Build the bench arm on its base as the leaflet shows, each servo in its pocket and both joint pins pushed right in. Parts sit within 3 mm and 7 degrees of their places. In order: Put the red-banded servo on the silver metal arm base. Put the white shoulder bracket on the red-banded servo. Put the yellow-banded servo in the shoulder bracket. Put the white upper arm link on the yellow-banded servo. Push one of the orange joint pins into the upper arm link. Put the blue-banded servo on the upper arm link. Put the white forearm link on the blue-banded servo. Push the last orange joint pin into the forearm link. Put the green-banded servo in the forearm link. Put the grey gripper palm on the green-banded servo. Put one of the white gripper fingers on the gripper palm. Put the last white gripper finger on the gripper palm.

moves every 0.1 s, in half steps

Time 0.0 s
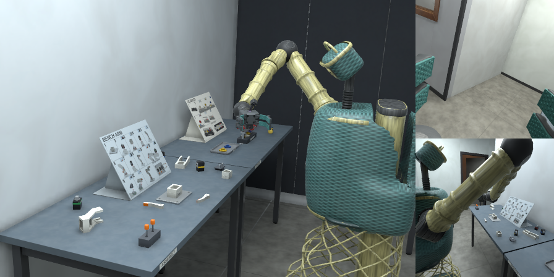C514 R553606731519507402402501481112e603536868

hold
R500496500
R500486500e500486500
R501474498e498472499
R501462498e500462500
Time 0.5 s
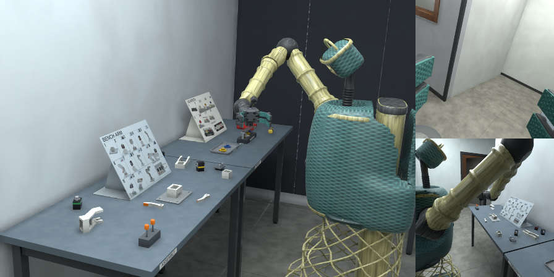C514 R553602731519507402402501481112e603533868

R501452498e504458500
R500448500e506454500
R500456500e502456501
R500458500e500458500
R500458500e500458500
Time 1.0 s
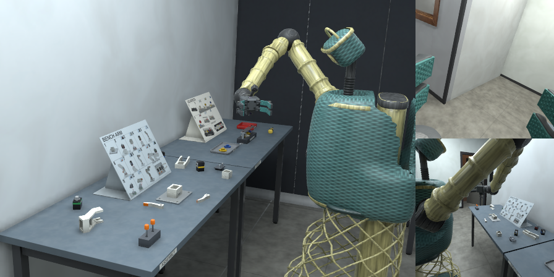C514 R552589731519507402402501481112e604521868

R501458498e500458500
R501458498e500460500
R500460500e500460500
R500462500e497460501
R501460498e498458499
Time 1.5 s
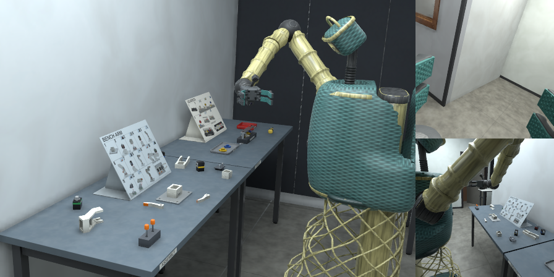C514 R553578731519507402402501481112e604509868

R501458498e500458500
R500458500e500460500
R500464500e497462501
R500474500e491468501
hold
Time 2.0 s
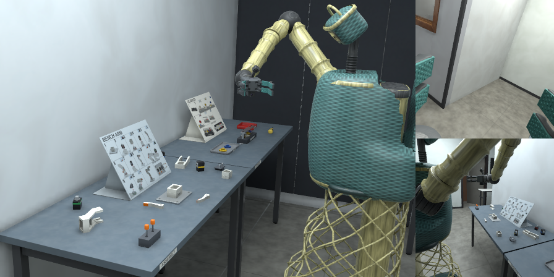C514 R553568731519507402402501481112e603499868

hold
hold
R500496500
hold
hold
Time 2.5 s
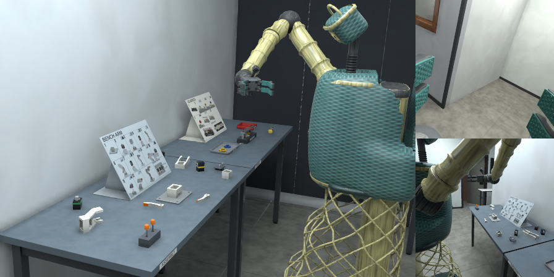C514 R553568731519507402402501481112e603498868

B493500500
B479500500
B467500500
B465500500
B473500500
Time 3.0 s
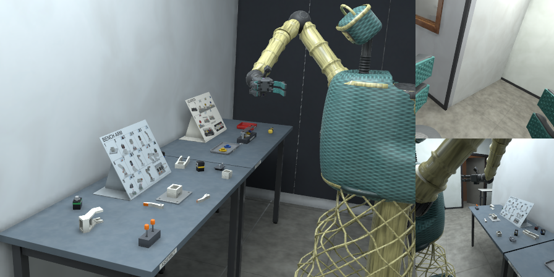C514 R567568727519507402402500481112e614498865

hold
R488504504
hold
hold
hold
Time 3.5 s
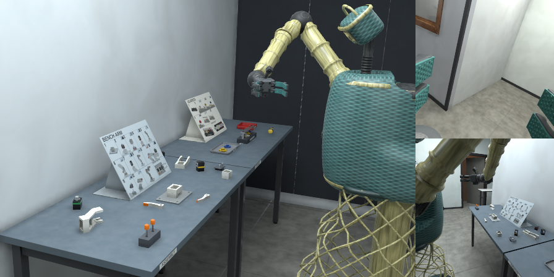C514 R567568726519507402402501481112e617498864

hold
hold
hold
hold
R493506506500502500500
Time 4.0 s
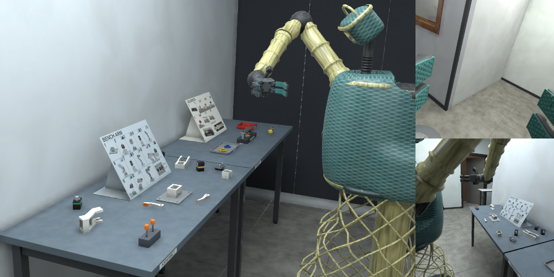C514 R567568727519507402402501481112e617498864

R482516518502504501492
R464530535504508502500
R452540547504514500484
R441548558506518500500
R436554564508520501485
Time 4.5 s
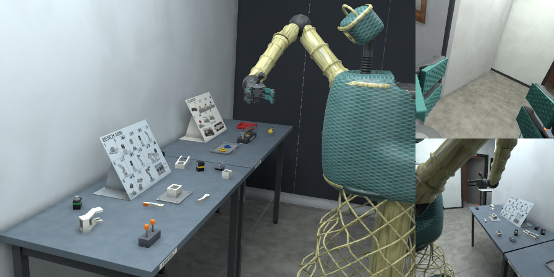C514 R555579739508511401400501492089e617503869

R434556566508522501500
R434556566511524500486e505516519
R434554566511524500500e505512515
R434554564511526500486
R432556565512528498500
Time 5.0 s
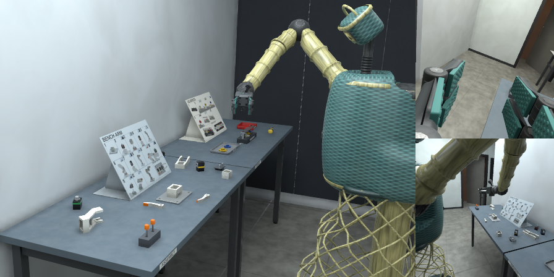C514 R536594757485519403401501515056e618508875

R432556565512528498494
R432554565512528498500
R430552564512530496500
R430550564512532496500
R427548565510532496500
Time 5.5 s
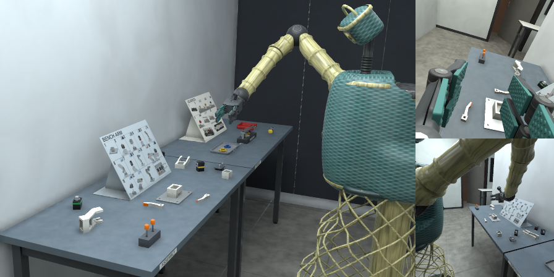C514 R518609776461529413409500541052e617516881

R426548564511532494500e489526515
R424548564511532494500e486528512
R424548562511532494500
R424546564511532494500
R421542565509532493500
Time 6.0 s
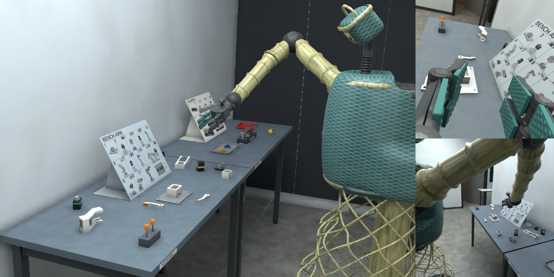C514 R497622794440540430424501565052e613525885

R422540563509532493500
R427538556509528493500e485560526
R433534552508526492500e472518490
R430530553507528494500e455474451
R424534557508530492500e439456423
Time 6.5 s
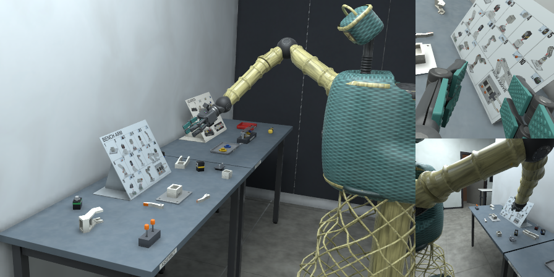C514 R477633810428549450443501582052e606533885

R417538563506530492500e428446398
R417538563506528492500e425458395
R417536563506528492500e429480410
R418536561506528492500e435498423
R420538562506528492500e435512432
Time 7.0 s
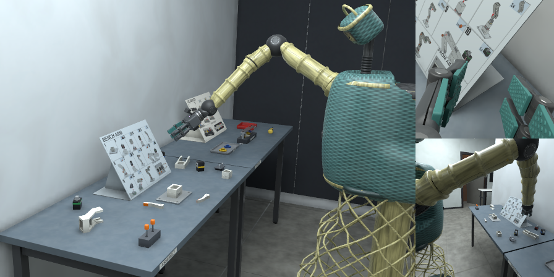C514 R456644828423557471466501594052e588529866

R418540561506526492500e440524440
R418538561503524493500
R419538559502522494500
R424542553502520494500
R434552540502518494500
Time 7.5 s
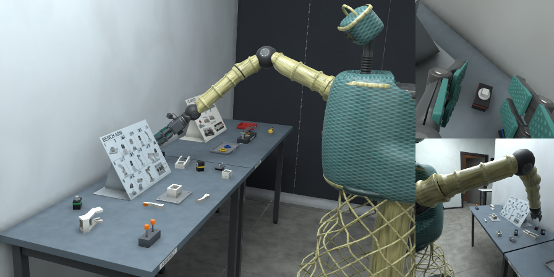C514 R435656844424564488485501599052e575543860

R451550523502514496500
R471536507
R486518498
R494506498
hold
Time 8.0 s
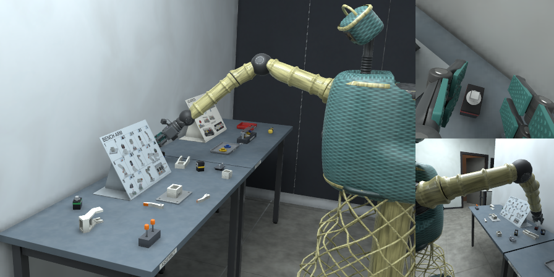C514 R429664846424564491489500599052e569553856

hold
hold
hold
R495510496
R490522494499500502500
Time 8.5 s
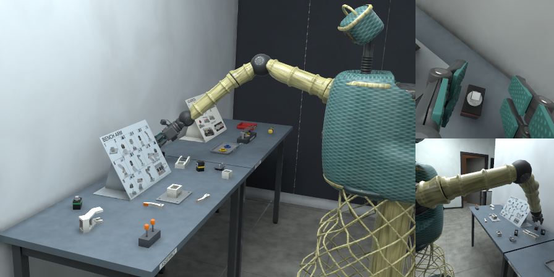C514 R429665846424564491489500599052e569554855

R484540491
R478550491499500502500
R480552492
R484540496499500502488
R491522501
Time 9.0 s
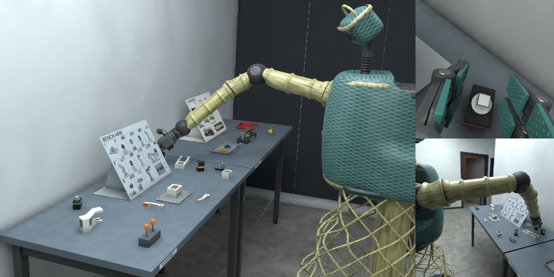C514 R424677844423564491489501599041e565566854

R497510501
R498502499
hold
hold
R502500501500500500460
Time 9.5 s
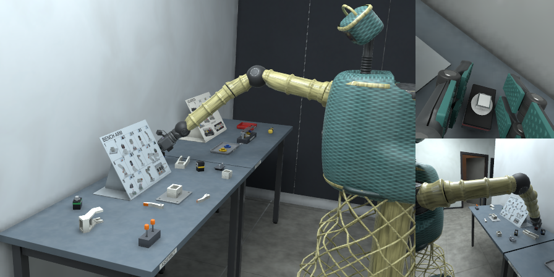C514 R423678844423563491489501599040e564568854

hold
hold
hold
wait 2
R501488498
R503474497
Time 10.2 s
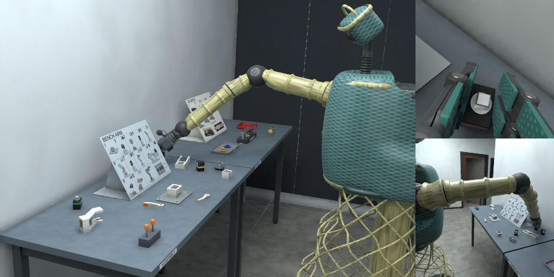C514 R424678844423563491489501599029e564568854

R519456497
R539448495
R569460485500498500500e516402476
R592478478501496498500e519402471
R598488472501490498500e525418487
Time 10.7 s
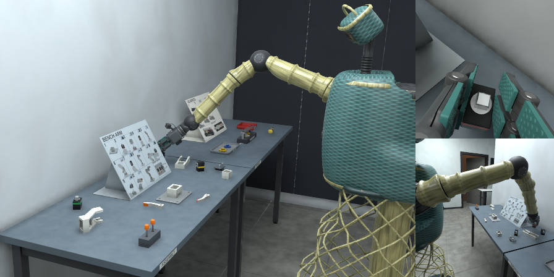C514 R438668841423563490488501599029e568546848

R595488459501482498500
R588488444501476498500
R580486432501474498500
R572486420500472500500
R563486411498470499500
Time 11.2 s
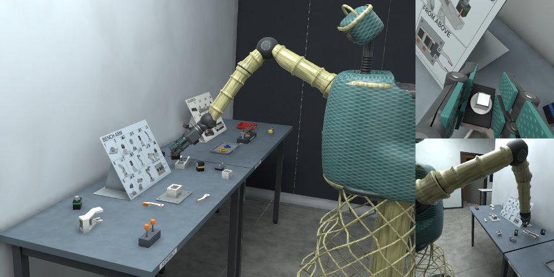C514 R461664826426563475468500595029e576531850

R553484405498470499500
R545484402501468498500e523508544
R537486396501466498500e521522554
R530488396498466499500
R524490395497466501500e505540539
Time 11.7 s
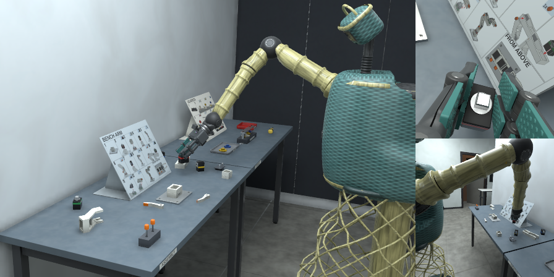C514 R472660799437564456442500582029e581532859

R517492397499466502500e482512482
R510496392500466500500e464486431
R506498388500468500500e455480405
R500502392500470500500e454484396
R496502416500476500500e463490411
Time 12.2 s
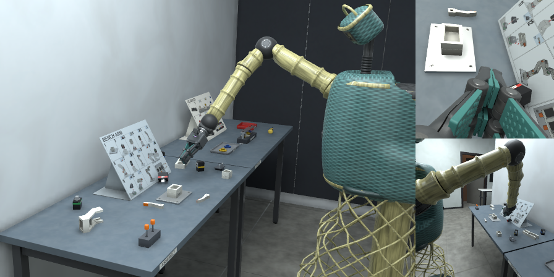C514 R474659770452563439421500561000e572531843

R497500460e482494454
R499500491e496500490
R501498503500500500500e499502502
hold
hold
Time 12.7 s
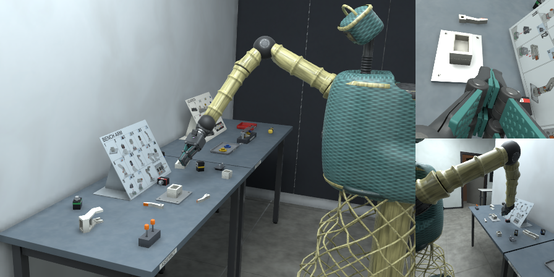C514 R474659765456563436418500557000e569530837

R496504498501504498520
R494508500502508494540
R488516502506516490500
R482524501508524486540
R479528498509528484524
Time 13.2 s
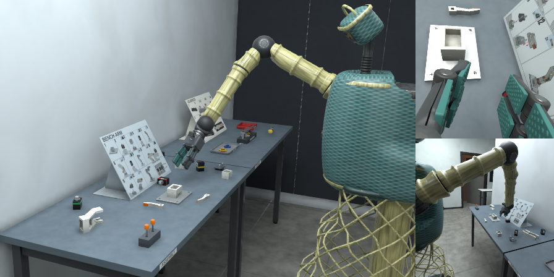C514 R471663765454569444425503566051e567530831

R478528502511532485518
R475524503511534485500
R477522503510536487500
R478520500510536491500e490538535
R480520502510536491500e491564583
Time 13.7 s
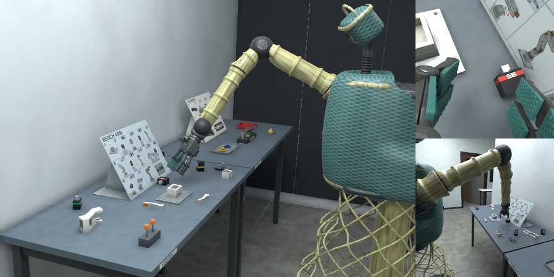C514 R465670765450579466450505586069e564532823

R474512511507538494500e492560566
R478510506506536496500
R478506500506536500500
R479504498506538502500
R480502502505538504500
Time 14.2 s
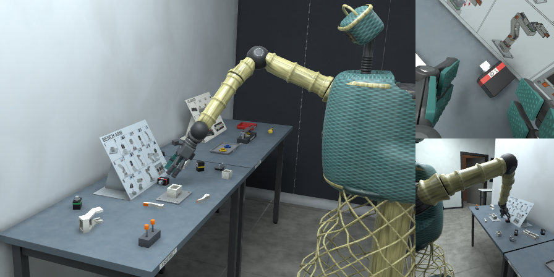C514 R459672767444582489483501599069e561543830

R481502503506538507500
R483496499505536509500
R484492496504536510500
R486492498502536512500
R486492496501536513500
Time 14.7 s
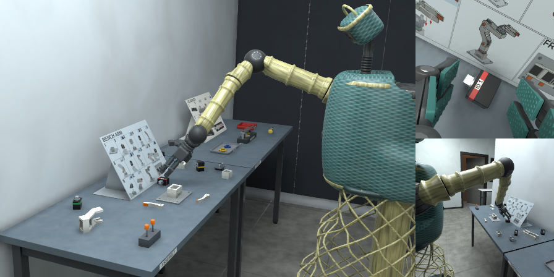C514 R454672768438578513518498598069e557547822

R489488495502532516500
R491488496502528516500
R493490495502520512500
R496494498500512506500
hold
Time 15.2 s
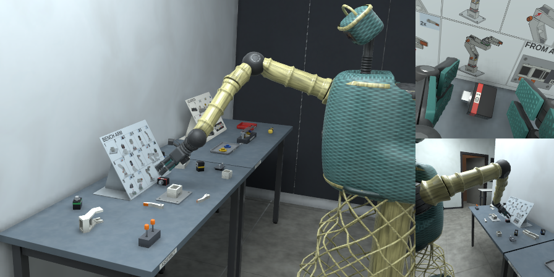C514 R452669767435571527540501592069e555549815

R500498500502502501500
hold
R501500498500500500500
R500502500
R497510501
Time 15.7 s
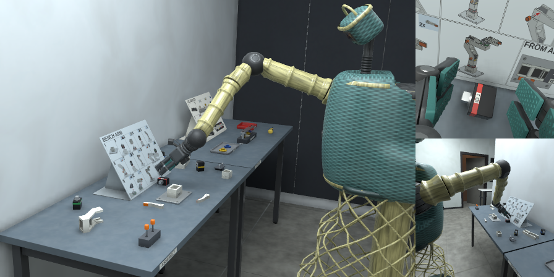C514 R452669767435570528541501591069e555549815

R495522502
R492540503
R490550504e488536488
R490548504
R490536504500500500492
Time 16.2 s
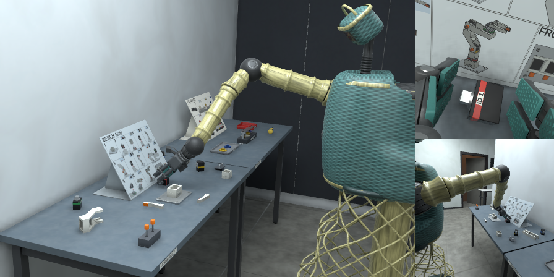C514 R449680768435570528541501591069e552557813

R495524502
R497512501
R500504500
hold
R500500500499500502460
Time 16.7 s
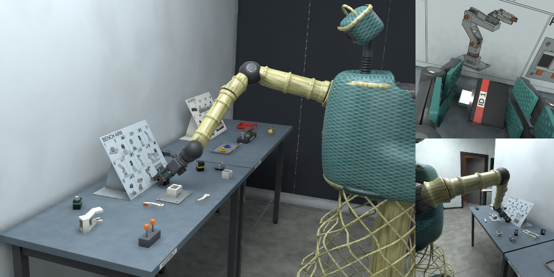C514 R448683768435570528541501591061e551560812

R500500500500500500460
R500500500500500500460
R500500500500500500490
R502500501500500500490
R500500500500500500490
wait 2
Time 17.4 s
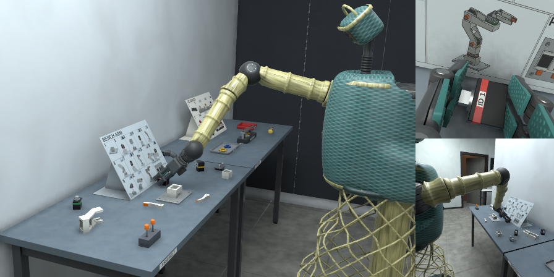C514 R448683768435570528541501591050e551560812

hold
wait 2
R504488500
R514474502500502500500
R536468508500506500500
R557472515500512500500
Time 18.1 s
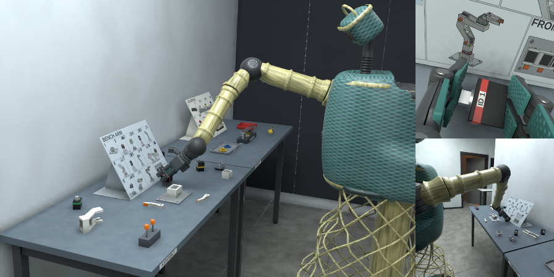C514 R454678769435570530543501590050e553555814

R562484517500524500500
R557494513500534500500
R550500510501538498500
R546500510501540498500
R545500512501540498500e496502474
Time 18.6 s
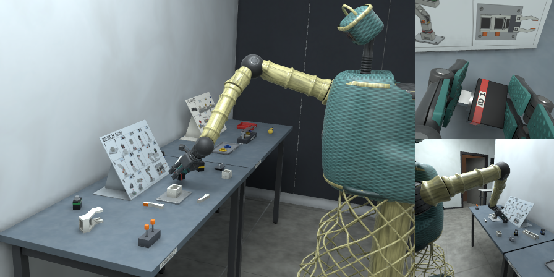C514 R468677773448571548569502572050e554552813

R545500512502540501500
R546500510502540501500
R548502509501540498500
R550508510501538498500
R546516510500536500500
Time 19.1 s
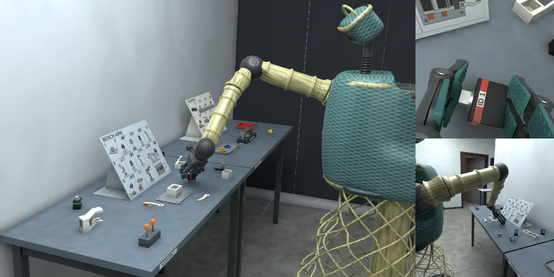C514 R481678776468571563590502543050e553553810

R530524506500524500500
R512528503
R502522501
R500512500
hold
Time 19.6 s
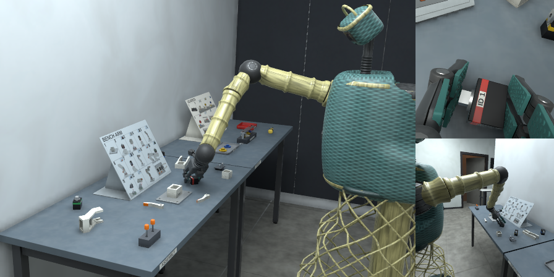C514 R484683777473570566593501537050e551558809

hold
hold
R500500500500502500519
hold
hold
hold
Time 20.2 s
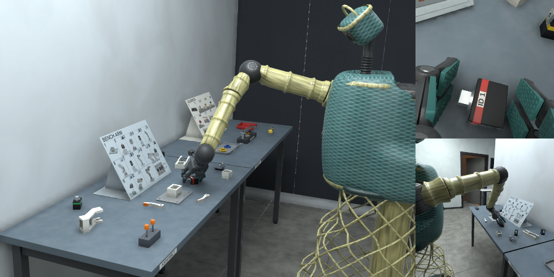C514 R484683777474570566593501536069e551558809

hold
hold
R499488497
R500474496500498500500
R499458493496494498500
R497452492493490497500
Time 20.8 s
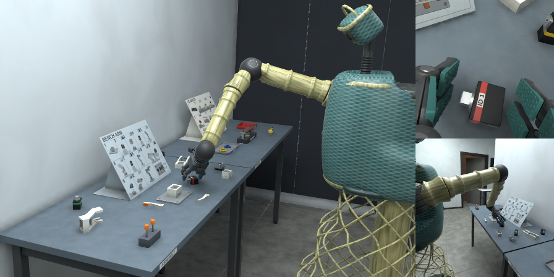C514 R484678776473571565593501538069e552554810

R498464495490482494500
R500482496484474491500
R499492497482470490500
R499492497483468489500
R500492496484468487500
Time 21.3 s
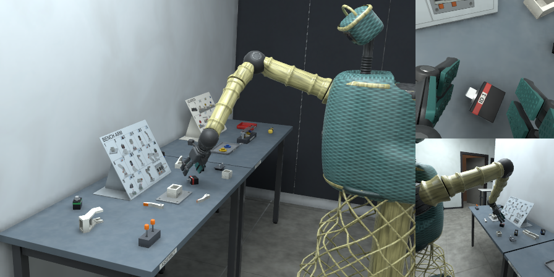C514 R483672775465581547581501559069e557547823

R500492496484470487500
R500494496485470485500
R499494497485468485500
R501494498485468485500
R499494497487470484500
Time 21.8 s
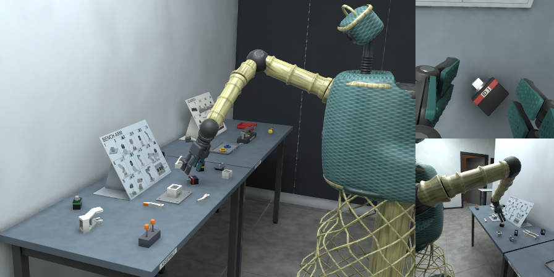C514 R483670774466591524560501580069e562547838

R499494497488470482500
R499494497491470481500
R497492497491470481500
R496494498491470481500
R494496498492468482500
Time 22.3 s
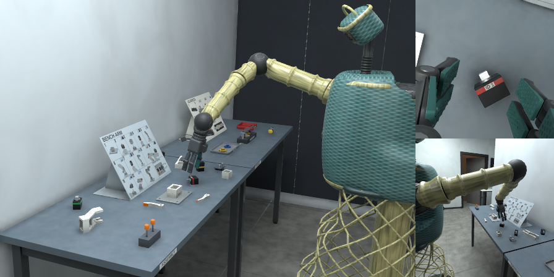C514 R482668773478597508535500594069e565553847

R494498498495468481500
R495500496496470479500
R494500498496470479500
R494502500498470480500
R494502500500470480500
